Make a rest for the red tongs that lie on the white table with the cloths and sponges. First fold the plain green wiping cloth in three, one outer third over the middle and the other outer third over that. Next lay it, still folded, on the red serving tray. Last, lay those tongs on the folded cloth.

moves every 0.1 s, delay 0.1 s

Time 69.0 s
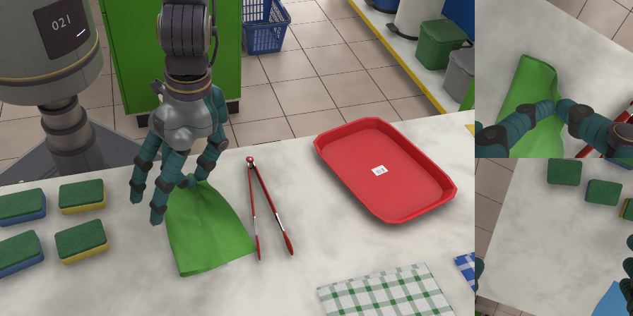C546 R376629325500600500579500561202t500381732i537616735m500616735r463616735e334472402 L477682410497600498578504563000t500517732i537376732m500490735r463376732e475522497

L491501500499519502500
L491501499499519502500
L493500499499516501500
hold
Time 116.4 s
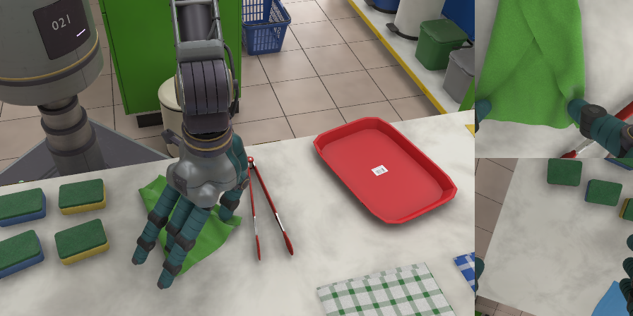C546 R376629325500600500579500561202t500381732i537616735m500616735r463616735e334471402 L488691386500600501568499573113t500535732i537336706m500394735r463336707e464549481

L492499489499508500500
L491499489500508500500
L491499489499507500500
L490499489499507500500
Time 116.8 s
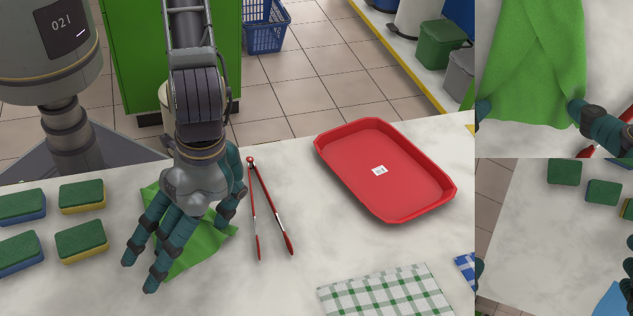C546 R376629325500600500579500561202t500381732i537616735m500616735r463616735e334471402 L485691381500600501576500565112t500535732i537336706m500394735r463336707e461553478

L493499491499506500500
L495499494499504500500
L498498498499502499500
L499496500
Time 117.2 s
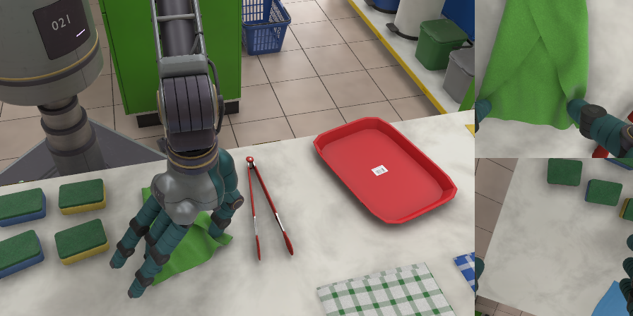C546 R376629325500600500579500561202t500381732i537616735m500616735r463616735e334471402 L482691377500600501581500559112t500534732i537336706m500394735r463336707e457556475

L499494501
L500492502
L500489502
L500486502
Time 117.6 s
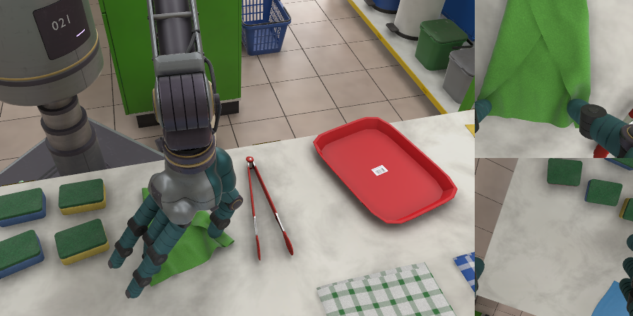C546 R376629325500600500579500561202t500381732i537616735m500616735r463616735e334471402 L482690377501600500581499558112t500534732i537336706m500394735r463336707e457554475

L499482502
L500481501
L499486502
hold
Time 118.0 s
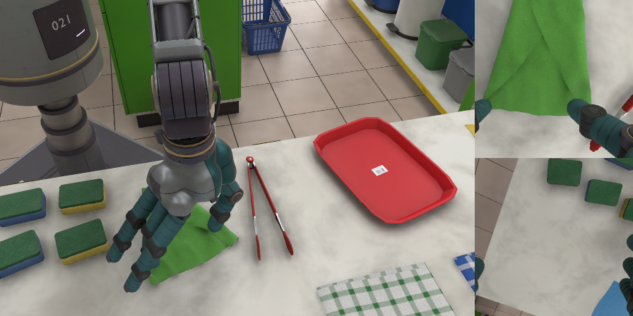C546 R376629325500600500579500561202t500381732i537616735m500616735r463616735e334471402 L482685377501600500581499558112t500534732i537336706m500394735r463336707e458549476

hold
hold
hold
Lt500515500i500506505m500505500
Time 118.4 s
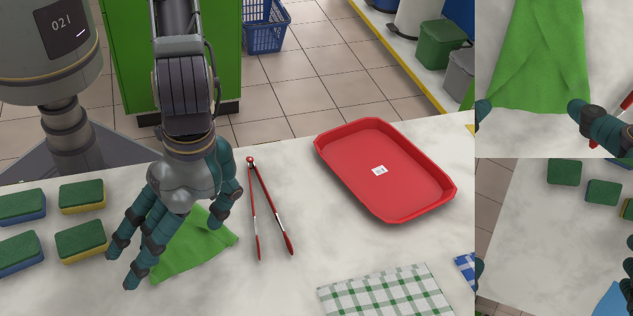C546 R376629325500600500579500561202t500381732i537616735m500616735r463616735e334471402 L482684377500600500581500558112t500534732i537336706m500394735r463336707e458548476

Li500513511m500516504
Lt500515499i500513511m500516503
Li500514510m500516503
Li500514510m500516502
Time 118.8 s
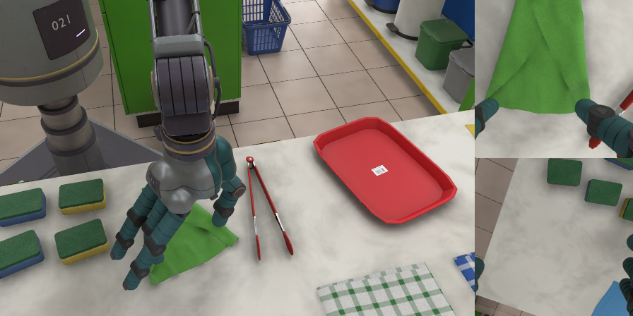C546 R376629325500600500579500561202t500381732i537616735m500616735r463616735e334471402 L482684377501600500581499558113t500548732i537347716m500407738r463336707e458548476

Li500514509m500516501
Li500515509m500516501
Li500515508m500516500
Li500515508m500514500
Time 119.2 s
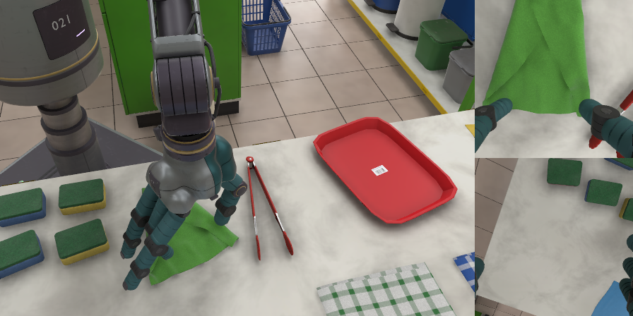C546 R376629325500600500579500561202t500381732i537616735m500616735r463616735e334471402 L482684377501600500581499558097t500552732i537364727m500427739r463336707e458548476

Li500515507m500510499
Li500516506m500507498
Li500516506m500505498
Li500516505m500505498
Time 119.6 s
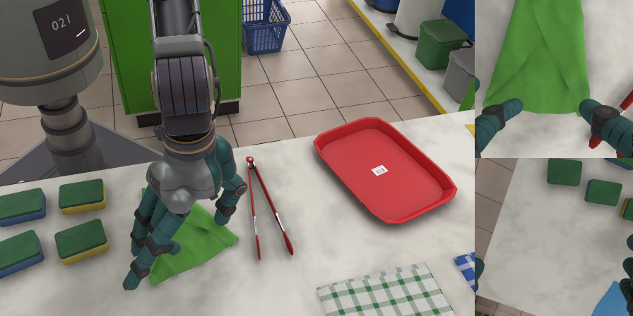C546 R376629325500600500579500561202t500381732i537616735m500616735r463616735e334471402 L482684377501600500581500558082t500552732i537384737m500442738r463336707e458548476

L495499502500503501500i500516505m500505498
L487501502500509501500i500512503m500505498
L479503502500513500500i500509502m500504498
L475503502499515500500i500506501
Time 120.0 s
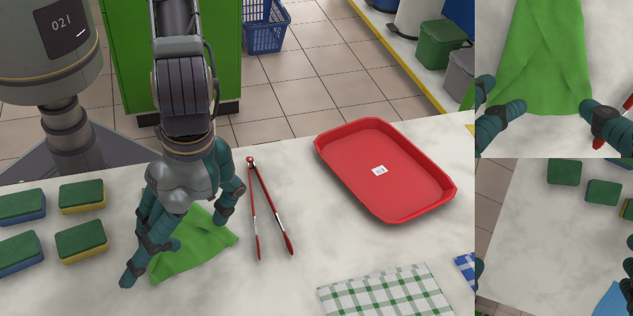C546 R376629325500600500579500561202t500381732i537616735m500616735r463616735e334471402 L479684377499600500586500551075t500552731i537405743m500449735r463336707e458548476

L476505503499515500500i500505500
L481508504500513501500i500504500
L488510503500509501500i500504500
L494509502i500505500
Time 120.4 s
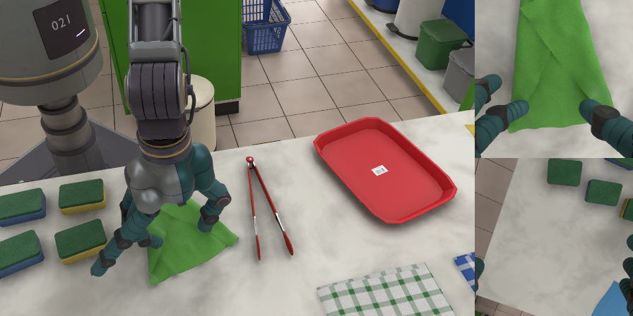C546 R376629325500600500579500561202t500381732i537616735m500616735r463616735e334471402 L471687377500600500594500535073t500552732i537411744m500451735r463336707e458546476

L498508501i500505500
L500506501i500505500
L500504502i500505500
L500503502e499509500
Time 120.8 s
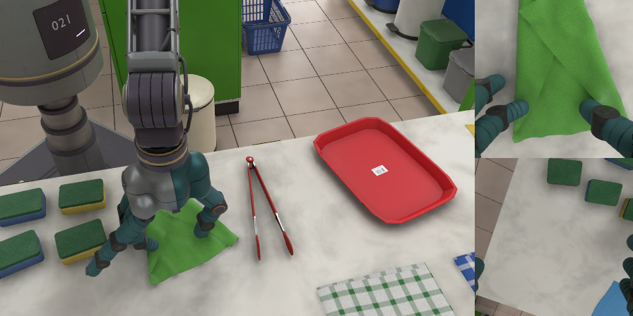C546 R376629325500600500579500561202t500381732i537616735m500616735r463616735e334471402 L469690377499600500595501532073t500552732i537415743m500451735r463336707e457550475

Li500505500e499508500
hold
hold
hold
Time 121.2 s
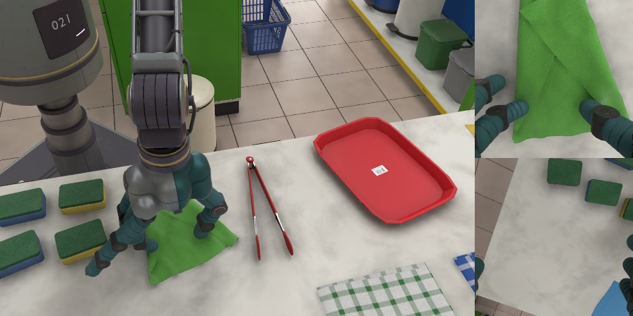C546 R376629325500600500579500561202t500381732i537616735m500616735r463616735e334471402 L469691377497600500595503532073t500552732i537416743m500451735r463336707e458551476

L501497502i500505500
L502492503
L502488503
L500486502
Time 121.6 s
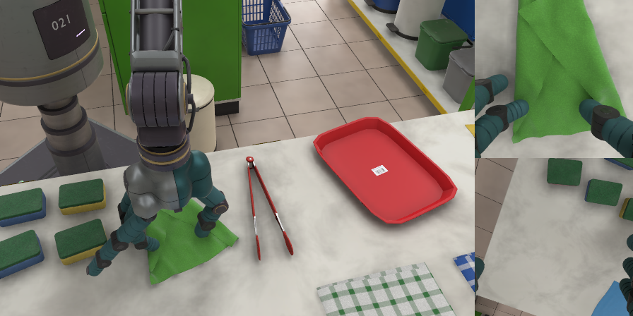C546 R376629325500600500579500561202t500381732i537616735m500616735r463616735e334471402 L470690378498600500595502532073t500552732i537421743m500451735r463336707e459550476

L500489501
hold
hold
hold
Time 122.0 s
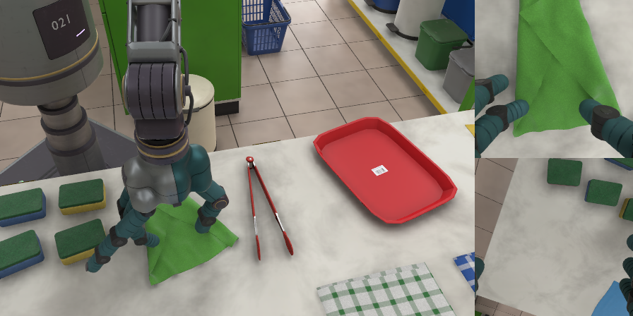C546 R376629325500600500579500561202t500381732i537616735m500616735r463616735e334471402 L470687378499600500595501532073t500552732i537421743m500451735r463336707e459547477

hold
Li500505499
Li500507500
Li500507500
Li500507499
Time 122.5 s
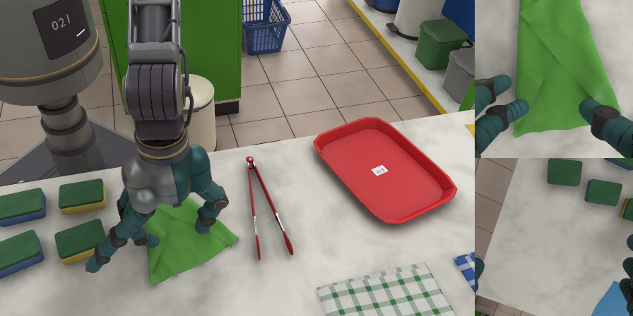C546 R376629325500600500579500561202t500381732i537616735m500616735r463616735e334471402 L470687378499600500595501532073t500552732i537426742m500451735r463336707e459547477

hold
Li500505499
Li500505499
Li500505499
Li500505499
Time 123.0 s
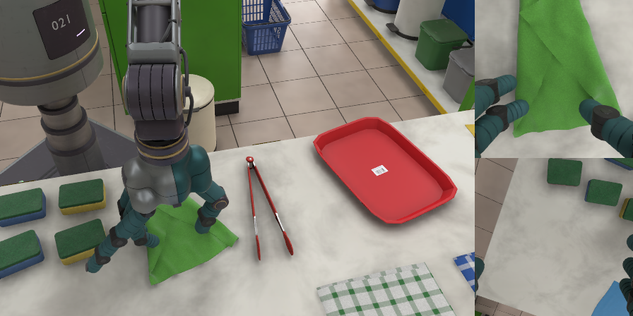C546 R376629325500600500579500561202t500381732i537616735m500616735r463616735e334471402 L470687378499600500595501532073t500552732i537434741m500451735r463336707e459547477

Li500505498
Li500504498
Li500504498
Li500505498
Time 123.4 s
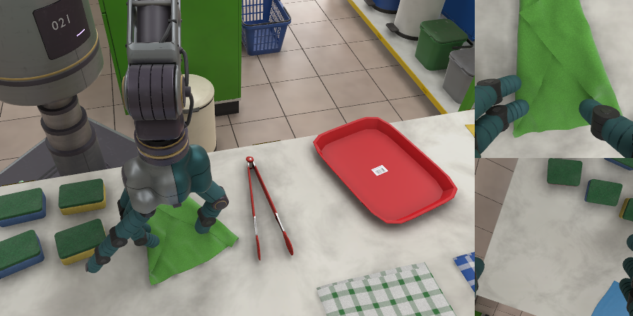C546 R376629325500600500579500561202t500381732i537616735m500616735r463616735e334471402 L470687378499600500595501532073t500552732i537442738m500451735r463336707e459547477

L500500502i500505498
L500504502i500505498
L499507502i500505498
L499507501
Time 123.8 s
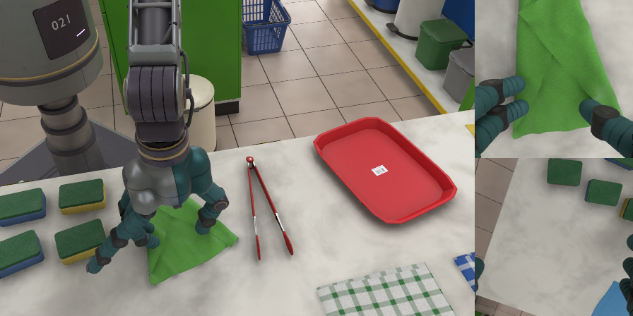C546 R376629325500600500579500561202t500381732i537616735m500616735r463616735e334471402 L470688378499600500595501532073t500552732i537448736m500451735r463336707e459548477

L500505501
L500504501
L500503502
hold
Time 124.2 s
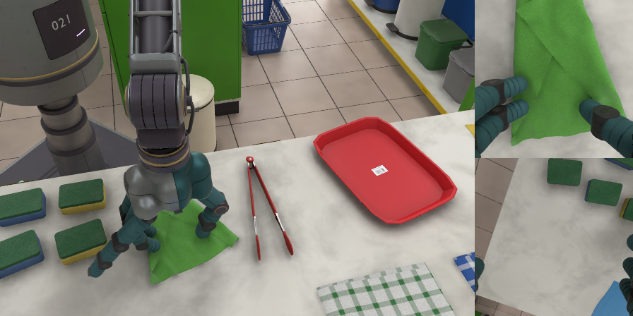C546 R376629325500600500579500561202t500381732i537616735m500616735r463616735e334471402 L470691378499600500595501532073t500552732i537450735m500451735r463336707e458550476

hold
hold
hold
Lt500515500
Lt500525501
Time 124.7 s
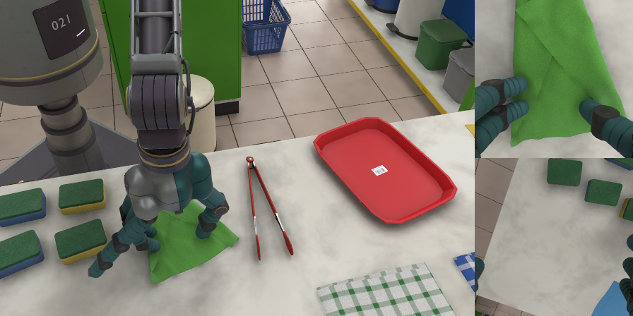C546 R376629325500600500579500561202t500381732i537616735m500616735r463616735e334471402 L470692378499600500595501532074t500553732i537450735m500451734r463336707e458551476

Lt500524500
Lt500519500
hold
hold
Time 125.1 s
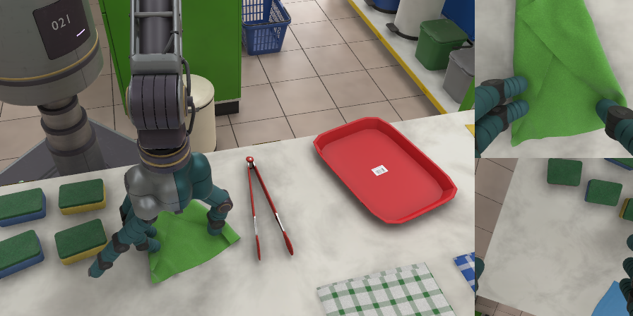C546 R376629325500600500579500561202t500381732i537616735m500616735r463616735e334471402 L470692378499600500595501532100t500579732i537450735m500451734r463336707e458551476

hold
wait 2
Lt500511500
hold
Lt500510500
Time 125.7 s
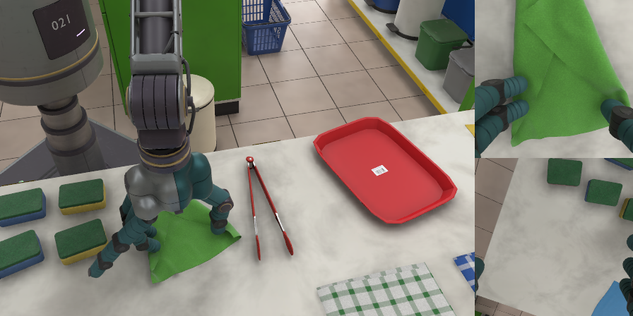C546 R376629325500600500579500561202t500381732i537616735m500616735r463616735e334471402 L470692378499600500595501532108t500587732i537450735m500451734r463336707e458551476

Lt500509500
Lt500508500
Lt500508499
Lt500506499
